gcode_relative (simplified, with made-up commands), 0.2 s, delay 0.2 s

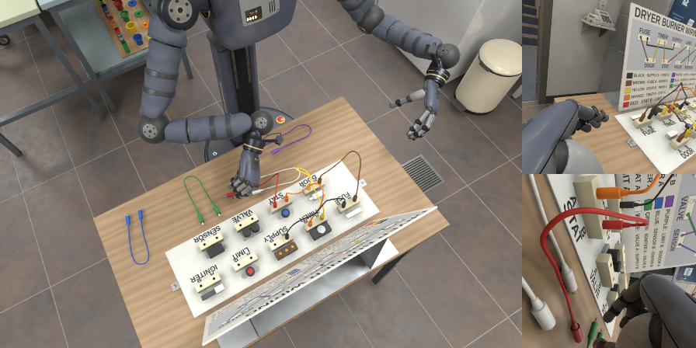R 439 -294 46, -10 -74 -66, 99 -16 3, 10, tips 14 29 124, 15 65 126, 6 44 74, -10 40 66, -21 39 59. L 539 236 139, -15 -79 -59, -96 25 -9, 96, tips 15 12 123, 21 -106 124, 4 -106 125, -13 -107 122, -28 -104 102. Camera 941 -442 1131, -42 20 -89, 51 86 -4

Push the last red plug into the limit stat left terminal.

T1 G91 G1 X-0.9 Y-0.3 Z-5.9 A-1.0 B-0.1 C0.0 S10.7
